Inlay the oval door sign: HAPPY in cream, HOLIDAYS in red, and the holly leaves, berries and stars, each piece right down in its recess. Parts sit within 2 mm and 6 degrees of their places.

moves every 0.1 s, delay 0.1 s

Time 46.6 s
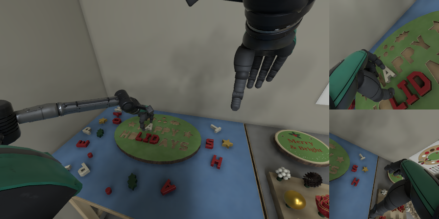C533 R539534319500600500555500583096t515488623i521606624m504606625r487607622l472604602e590507246 L472612385497600502449501414035t515488624i515420625m507457574r490460566l479461559e401544310 E533529

L489498439498526499500
L489500439498526499500
L489502439498526500500e480485464
L489504439498526500500e483486465
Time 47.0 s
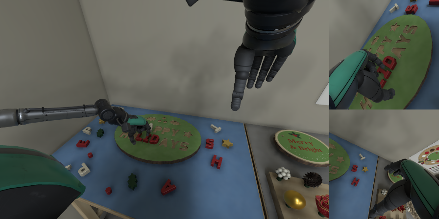C533 R539534319500600500555500583096t515488623i521606624m504606625r487607622l472604602e590507246 L467611361498600502422500437036t515489624i515418625m507457575r490460566l478461560e390535295 E533529

L490504441498526499500
L490504443498525499500
L492507452498521499500
L494513465499515500500
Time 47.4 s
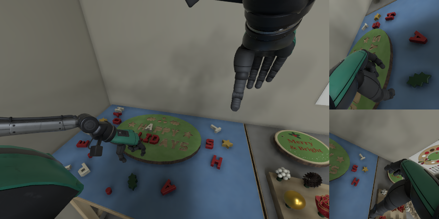C533 R539534319500600500555500583096t515488623i521606624m504606625r487607622l472604602e590507246 L463613337499600501406500467036t515489624i515418625m507457575r490460566l478461560e384530282 E533529

L497516480499509500500
L498517492
L500512498
L500506500
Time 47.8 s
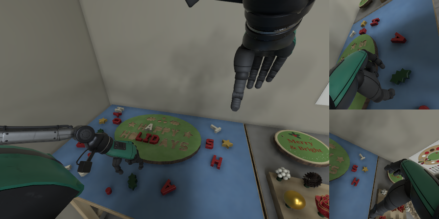C533 R539534319500600500555500583096t515488623i521606624m504606625r487607622l472604602e590507246 L462619330500600500403500478036t515489624i515418625m507457575r490460566l478461560e383529279 E533529

hold
hold
hold
L500505493t500496500i500503500
L501509487499501500500t500494500i500505500
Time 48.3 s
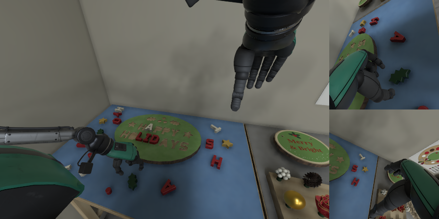C533 R539534319500600500555500583096t515488623i521606624m504606625r487607622l472604602e590507246 L462619330500600500403500478036t515489624i515418625m507457575r490460566l478461560e383530280 E533529

L501512489i500505500
L501511496t500496500i500505500
L500510500t500496500i500504500
L500508500i500503500
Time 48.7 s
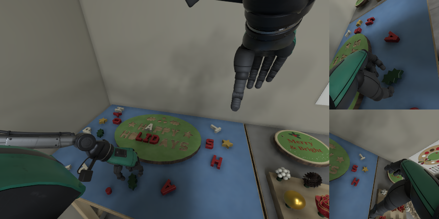C533 R539534319500600500555500583096t515488623i521606624m504606625r487607622l472604602e590507246 L462624326500600499402500479028t515483624i515424625m507457575r490460566l478461560e383530281 E533529

L500504500t500499500i500502500
Lt500494499i501507499m500500498r500500498l501500499
Lt499500500i500501500m499500500r499500500l501500500
Lt500495499i500505499m500500499r500500499l500500499
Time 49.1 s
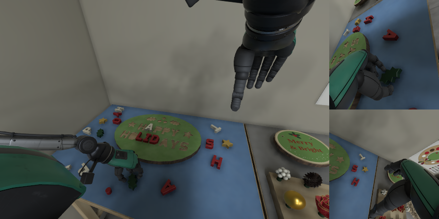C533 R539534319500600500555500583096t515488623i521606624m504606625r487607622l472604602e590507246 L462626326500600499402500479022t516480624i515428625m507456574r490460566l479461559e384530282 E533529

Lt499501501i499497501m500500501r500500501l500500501
Lt500497501i500503501
Lt500497501
Lt500494500i500506500
Lt500494500i500506500
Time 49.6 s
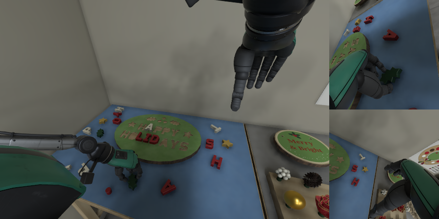C533 R539534319500600500555500583096t515488623i521606624m504606625r487607622l472604602e590507246 L462626326500600499402500478017t515476625i515431626m506457574r490460566l479461560e384530282 E533529

Lt500494500i500506500
Lt500495500i500506500
Lt500496499i500505499l500500499
Lt500492497i501509497m500500497r500500498l500500498
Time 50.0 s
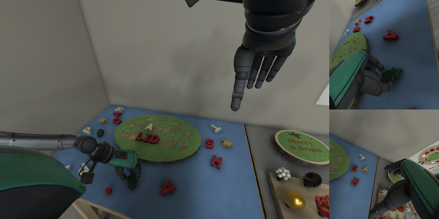C533 R539534319500600500555500583096t515488623i521606624m504606625r487607622l472604602e590507246 L462626326500600499402500478010t515471625i515436626m506457574r490460566l479461560e384530282 E533529

Lt501487496i502514495r500500497l501500497
Lt501486496m500500497r500500497
L500494500t501485496i502513496m500500497r500500497l501499497
L500484500t501489497i502509497m500500497r500500497
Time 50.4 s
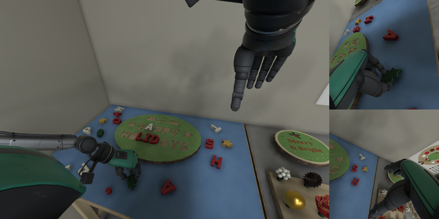C533 R539534319500600500555500583096t515488623i521606624m504606625r487607622l472604602e590507246 L462626326500600499402500478009t515471624i515438625m507456572r490460563l479461557e384530282 E533529

L503475504500498500500t501493498i501506498m500500497r500500497l500500498
L507471512500496500500m500500497r500500497l500500498e498500494
L515474528500492500500m500500497r500499498l500499498
L524481546500487500500
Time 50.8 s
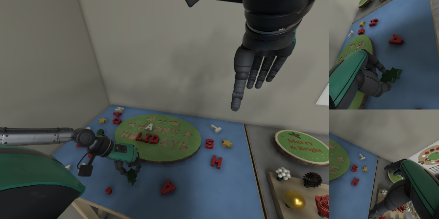C533 R539534319500600500555500583096t515488623i521606624m504606625r487607622l472604602e590507246 L463617328500600499403500476009t515471624i515437625m507456568r490460560l479461554e383529279 E533529

L531488557500484500500
L533492562500482500500t500491498i501508498r499499499
L533494562500482500500t500490498i501510498m500499499l500499499
L533495561501481500500t501489497i502511497m500499498r500499498
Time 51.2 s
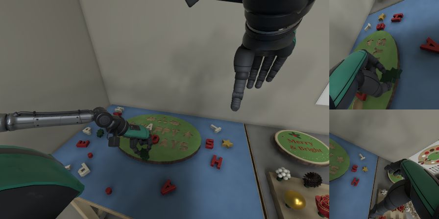C533 R539534319500600500555500583096t515488623i521606624m504606625r487607622l472604602e590507246 L474612349500600499410499457009t515471624i515437625m507456566r490459559l479459553e389535293 E533529

L533497561501481500500t501488497i502513496m500499498r500499498l500499498
L532500561501482500500t501487497i502514496m500500498
L532503562501482500500t502486496r500499499e544519538
L533504562502482500500e549515536
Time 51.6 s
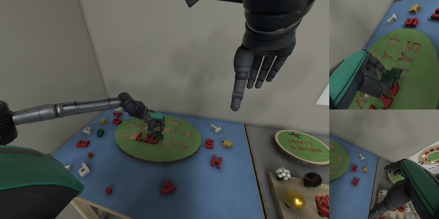C533 R539534319500600500555500583096t515488623i521606624m504606625r487607622l472604602e590507246 L487611374500600498424499435009t515471624i515438626m507455564r490458557l478458551e402544311 E533529

L532503561502482501500
L531504557502483501500
L526505548502485500500
L518508535502489500500
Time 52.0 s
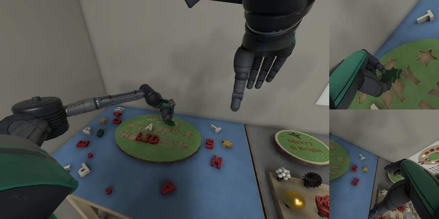C533 R539534319500600500555500583096t515488623i521606624m504606625r487607622l472604602e590507246 L500612398500600498441498419009t515470624i515437626m507455563r490457556l478458551e423550324 E533529

L509511520501494501500
L503513509
L500512502501499500500
hold
